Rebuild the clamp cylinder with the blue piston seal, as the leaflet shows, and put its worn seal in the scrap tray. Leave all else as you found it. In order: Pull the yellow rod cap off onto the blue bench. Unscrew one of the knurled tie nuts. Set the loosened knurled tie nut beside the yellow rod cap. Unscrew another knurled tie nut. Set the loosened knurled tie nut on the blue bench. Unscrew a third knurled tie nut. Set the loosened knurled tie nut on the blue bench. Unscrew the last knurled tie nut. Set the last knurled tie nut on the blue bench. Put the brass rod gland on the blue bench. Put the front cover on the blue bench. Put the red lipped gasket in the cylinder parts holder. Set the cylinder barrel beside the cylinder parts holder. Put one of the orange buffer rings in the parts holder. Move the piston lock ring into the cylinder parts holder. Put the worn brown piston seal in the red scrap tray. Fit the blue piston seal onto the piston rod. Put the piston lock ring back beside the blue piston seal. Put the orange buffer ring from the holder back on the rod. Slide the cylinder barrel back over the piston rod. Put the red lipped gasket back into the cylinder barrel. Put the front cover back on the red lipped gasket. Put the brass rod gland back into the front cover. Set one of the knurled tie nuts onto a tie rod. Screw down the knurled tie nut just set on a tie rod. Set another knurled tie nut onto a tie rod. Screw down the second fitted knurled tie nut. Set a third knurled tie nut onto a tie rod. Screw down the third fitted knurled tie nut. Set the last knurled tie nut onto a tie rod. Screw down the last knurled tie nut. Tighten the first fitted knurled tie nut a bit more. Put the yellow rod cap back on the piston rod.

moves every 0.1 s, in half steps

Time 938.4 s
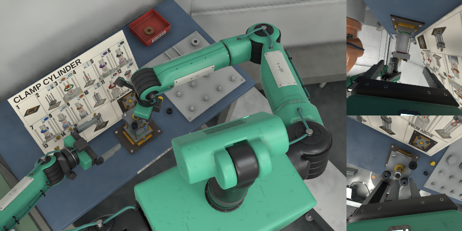C565 R488827400500600500530500595027e574771434 L456827385573520565433501574109e380776273

R503486499
R503470499
R502452501
R504442501500502500500
R514444513500510500500
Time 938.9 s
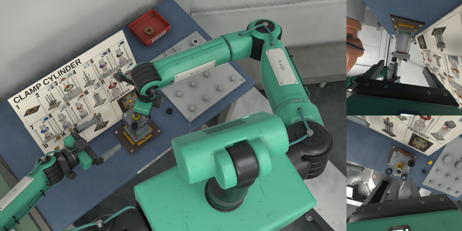C565 R487818400500600500530500595027e573766436 L456827385573520565433501574109e380776273

R529458527500518500504
R545478543499526502500
R555496550500532500500
R555508555500536500500
R552514552502536501500
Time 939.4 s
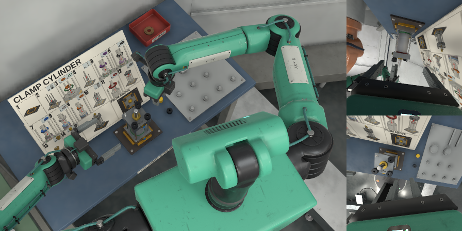C565 R498813411500600500553500585031e587764437 L456827385573521565433501574109e380776273

R546528545502534501500
R538542536500530500500
R526562528500524500500
R514578520500520500500
R506586513500516500500
